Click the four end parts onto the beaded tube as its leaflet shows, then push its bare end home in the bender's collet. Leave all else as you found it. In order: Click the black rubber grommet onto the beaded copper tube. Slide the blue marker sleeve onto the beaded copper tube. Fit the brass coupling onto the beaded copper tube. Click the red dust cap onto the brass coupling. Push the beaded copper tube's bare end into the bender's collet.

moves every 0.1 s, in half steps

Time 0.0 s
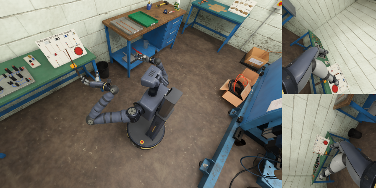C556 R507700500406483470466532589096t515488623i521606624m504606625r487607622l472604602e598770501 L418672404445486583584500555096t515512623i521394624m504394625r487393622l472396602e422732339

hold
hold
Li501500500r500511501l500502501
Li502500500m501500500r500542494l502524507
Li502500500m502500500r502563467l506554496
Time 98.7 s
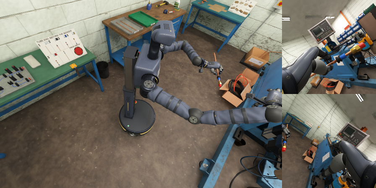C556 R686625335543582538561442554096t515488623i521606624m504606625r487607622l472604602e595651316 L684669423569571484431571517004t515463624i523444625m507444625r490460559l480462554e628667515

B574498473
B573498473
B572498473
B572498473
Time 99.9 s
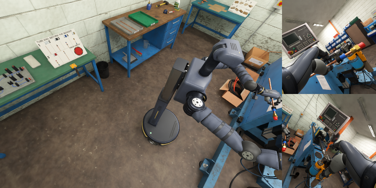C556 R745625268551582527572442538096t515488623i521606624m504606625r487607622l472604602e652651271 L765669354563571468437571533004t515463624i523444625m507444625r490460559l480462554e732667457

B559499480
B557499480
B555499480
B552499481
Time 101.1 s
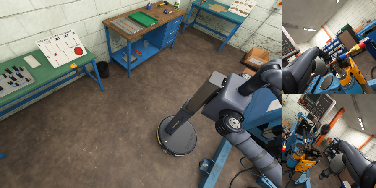C556 R776626215555582519578442526096t515488623i521606624m504606625r487607622l472604602e685651234 L808669297557571458443571542004t515463624i523444625m507444625r490460559l480462554e792667404

B526500491
B523500492
B519500493
B516500494
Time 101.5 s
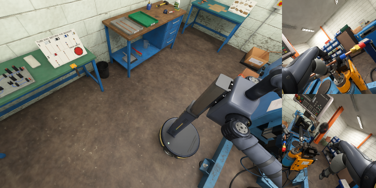C556 R781626207555582517578442524096t515488623i521606624m504606625r487607622l472604602e690651227 L815669288556571457444571544004t515463624i523444625m507444625r490460559l480462554e801667395

B513500494
B509500495
B506500496
hold
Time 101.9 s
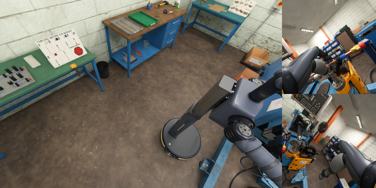C556 R783626203555582517578442523096t515488623i521606624m504606625r487607622l472604602e692651225 L818669284555571456445571544004t515463624i523444625m507444625r490460559l480462554e805667391

hold
hold
L503502480500502500500 B500500500
L509508451
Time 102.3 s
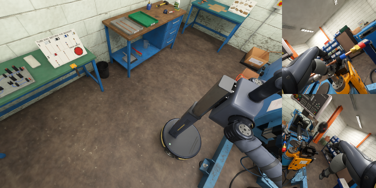C556 R782625203555582516578442523096t515488623i521606624m504606625r487607622l472604602e692651224 L818669282555571456445571545004t515463624i523444625m507444625r490460559l480462554e805668390

L513512421498504500500
L516514401498506500500
L517516393498508500500e491504416
L519514395498508500500e487500417
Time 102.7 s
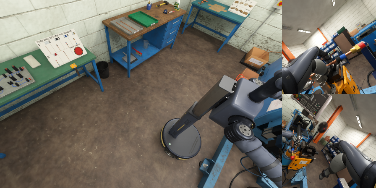C556 R783626202555582516578442523096t515488623i521606624m504606625r487607622l472604602e692651224 L822673262553571453446571546004t515463624i523444625m507444625r490460559l480462554e804670374

L519514395498508500500e480504415
L517518397498506500500e477502417
L516524409498506500500
L513530427498506500500
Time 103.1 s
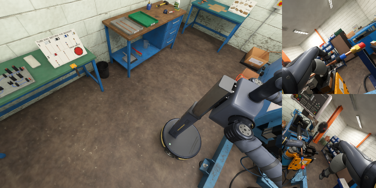C556 R782626203555582516578442523096t515488623i521606624m504606625r487607622l472604602e692651224 L826677240550571450448570548004t515463624i523444625m507444625r490460559l480462554e800670356

L510542461
L507548490
L506544504
L503536508498500500500
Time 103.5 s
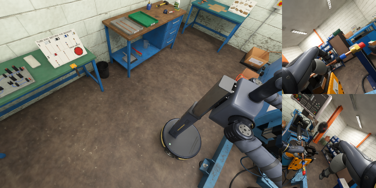C556 R782625203555582516578442523096t515488623i521606624m504606625r487607622l472604602e692651224 L827687235549571449449571549004t515463624i523444625m507444625r490460559l480462554e797676352

L501528512498498500500
L501518514e505504512
L501510518500496500500e505500514
L505504522
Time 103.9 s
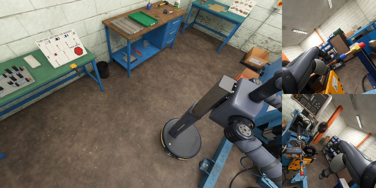C556 R782625203555582517578442523096t515488623i521606624m504606625r487607622l472604602e692651224 L828692238550570450448571547004t515463624i523444625m507444625r490460559l480462554e797678355

L509504519
L513502517500498500500
L515500515
L515498517
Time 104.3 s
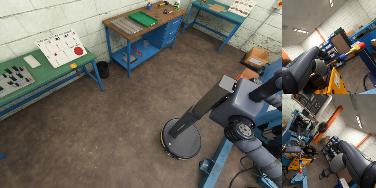C556 R783626203555582517578442523096t515488623i521606624m504606625r487607622l472604602e692651224 L831692241551570450447571547004t515463624i523444625m507444625r490460559l480462554e798679358

L513498515
L511498513
L513498515500502500500
L513498513
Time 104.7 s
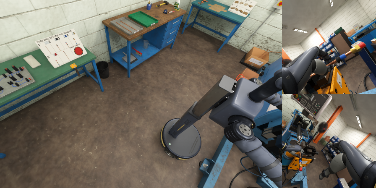C556 R782625203555582517578442523096t515488623i521606624m504606625r487607622l472604602e692651224 L833692245550570450448571547004t515463624i523444625m507444625r490460559l480462554e800679362

L507498508
hold
hold
L507500508
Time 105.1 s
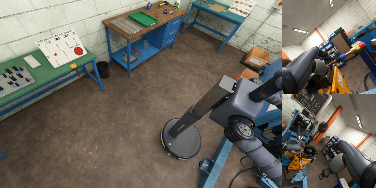C556 R782625203555582517578442523096t515488623i521606624m504606625r487607622l472604602e692651224 L834692245550570450448571547004t515463624i523444625m507444625r490460559l480462554e800679363

L515500517
L524498527e510492525
L528498532e512488531
L532498536500502500500
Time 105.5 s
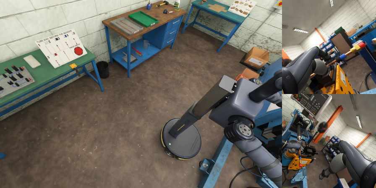C556 R782625203555582517578442523096t515488623i521606624m504606625r487607622l472604602e692651224 L839692251550570450448571547004t515463624i523444625m507444625r490460559l480462554e802678368

L532498534
L532498534
L532498534
L528498530
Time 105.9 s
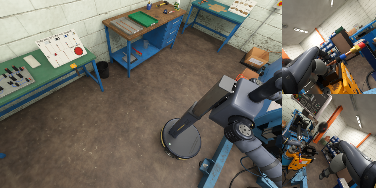C556 R782625203555582517578442523096t515488623i521606624m504606625r487607622l472604602e692651224 L846692258550571450448571548004t515463624i523444625m507444625r490460559l480462554e803677375

L522500525500502500500
L515500517
L511498513
L509498511
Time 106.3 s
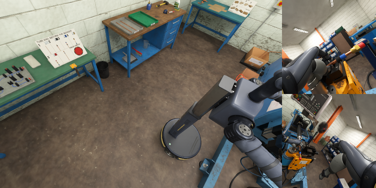C556 R783625203555582517578442523096t515488623i521606624m504606625r487607622l472604602e692651224 L850692262549571449449571548004t515463624i523444625m507444625r490460559l480462554e804677379

L511498511
L511498511
L511498511
Le502492506
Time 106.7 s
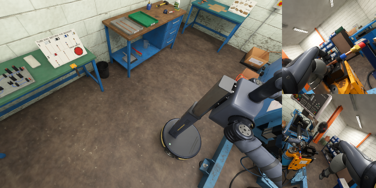C556 R782626202555582517578442523096t515488623i521606624m504606625r487607622l472604602e692651224 L851692263549571449449571549004t516463624i524444625m507444625r490460559l480462554e804677381

hold
hold
R502498504 L509500509
Lt500488496i499506498m499506497l499500500
